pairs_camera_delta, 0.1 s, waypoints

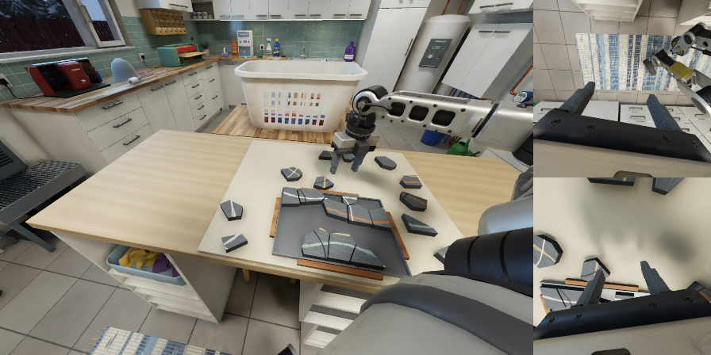R 246 -28 565, -1 75 66, 99 -10 13, 63. L -420 249 164, 0 76 65, 93 23 -27, 92. Base. Head -29 40. Camera 411, 0 -77 -64

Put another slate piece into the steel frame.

R: position x=+6 y=-60 z=+74 rotation rx=+2.8 ry=-34.7 rz=-27.2 | L: position x=+0 y=+1 z=+0 rotation rx=-0.4 ry=+0.4 rz=+0.1 | base forward=+0 left=+0 turn_left=+0.0 | head pan=+0.7 tilt=+0.0
